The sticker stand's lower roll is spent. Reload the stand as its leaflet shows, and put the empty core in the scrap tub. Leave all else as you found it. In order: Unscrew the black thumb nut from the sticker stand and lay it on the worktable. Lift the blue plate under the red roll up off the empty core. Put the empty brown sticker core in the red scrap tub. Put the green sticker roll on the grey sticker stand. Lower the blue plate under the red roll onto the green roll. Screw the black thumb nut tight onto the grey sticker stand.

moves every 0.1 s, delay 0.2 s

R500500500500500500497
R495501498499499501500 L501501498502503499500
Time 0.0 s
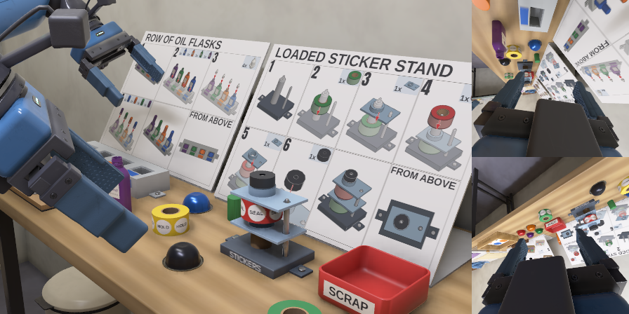C517 R476547360561573532463490593094e361506328 L457543490569567473558471576094e369516442

R488503494497497503489 L503502495505507498497
R480506491495494505500 L506504491510512495500
R474509490492492508487 L509506487516519493493
R477509496490490509500 L512509483521525491500
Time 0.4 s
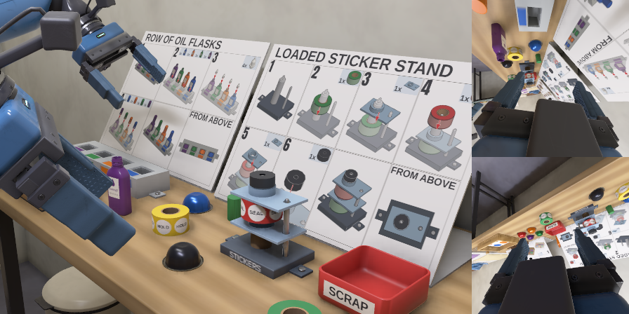C517 R472548359557576531461492592083e360505329 L458544488569567471563465569091e370516442

R486508506490489510493 L515510480524530489497
R499507519490489510500 L516512477525532488500
R510506532490490510495 L517512478526533487500
R518505539491490510500 L517512478526533487500
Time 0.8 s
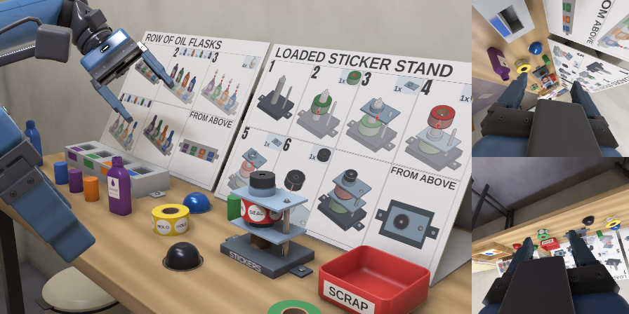C517 R464552359541587527448498585068e360505328 L464548480566567466575438524084e370516442

R522503543491490509495 L516512479526533486495
R524502544492491509500 L515513479526533485500
R524502543493492508500 L515513478525533485500
R526501541493493507500 L515512478524534485500
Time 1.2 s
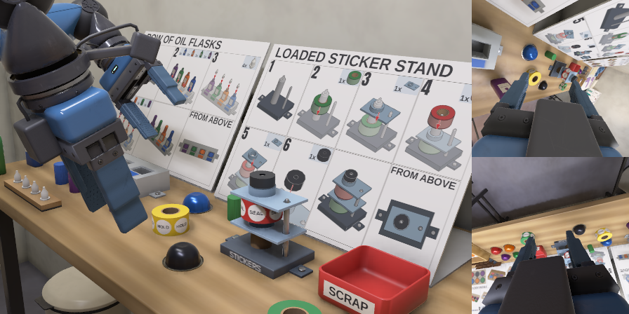C517 R471554374527594520437502577058e385514326 L470553471562568461561427469079e373516443

R527501540494493507500 L516511478524534485497
R529501539495493506500 L516511478524534484507
R531501538495494505503 L516511478523534483500
R532500538495495504500 L515512478522534483500
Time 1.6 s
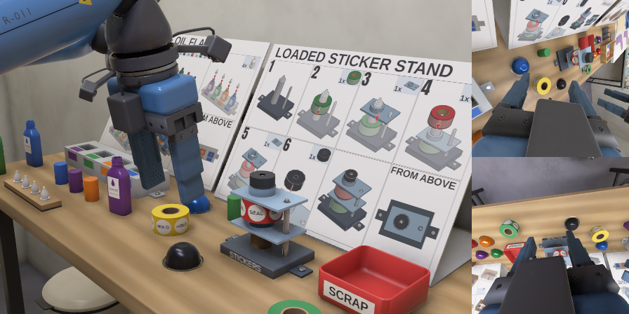C517 R484555395513599511427502568058e410516341 L478559460556570455508442419076e377515444

R532500538496495504500 L515512479522534484500
R532500537496496504500 L514512481520532485500
R531499535497496504494 L512510483517528486503
R525499529497496503500 L509507486514521489500
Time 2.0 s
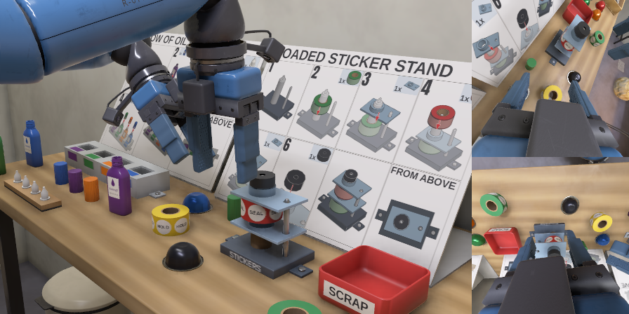C517 R499556411505600504422501562061e431509358 L485565451549572452452476415076e383514445

R518499521498497502500 L506504491510514493495
R510499512499499501504 L503502495505508496500
hold
R500500500501500499500 L499499499500500500506
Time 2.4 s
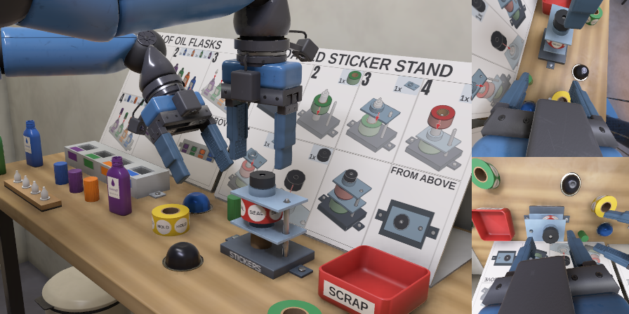C517 R509555423500600500419500558058e446496371 L489568445546574451428499431079e388513445

hold
L500500500500500500500
hold
hold
